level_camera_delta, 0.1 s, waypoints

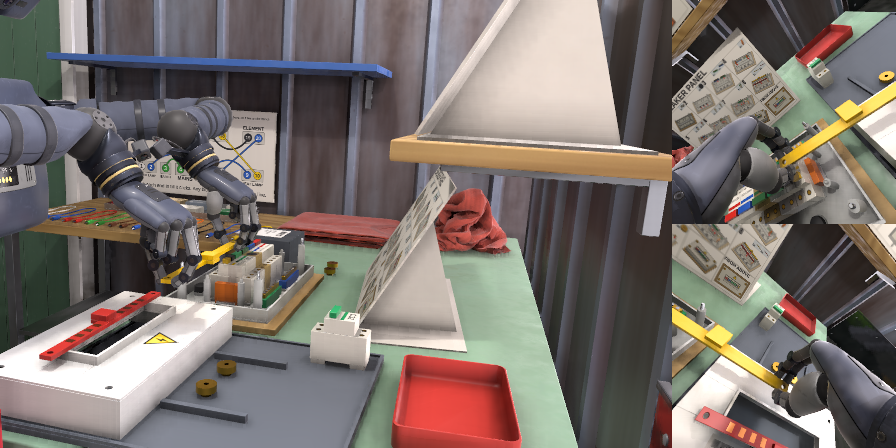R -220 241 787, 5 100 -1, 98 -5 -21, 11, tips 16 33 124, 24 59 125, 6 60 125, -10 43 56, -22 42 51. L -172 242 1008, 4 100 -1, -97 4 22, 11, tips 15 -34 124, 23 -60 125, 6 -60 125, -10 -42 56, -22 -42 51. Base. Camera 1192, 1 19 98, 100 -5 0

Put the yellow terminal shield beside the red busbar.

R473499433500500500489t502516495i498493498m499492497r500500500l501499501 L473500433500500500489t500484494i499508497m499509496r500499500l501501501 B500500500
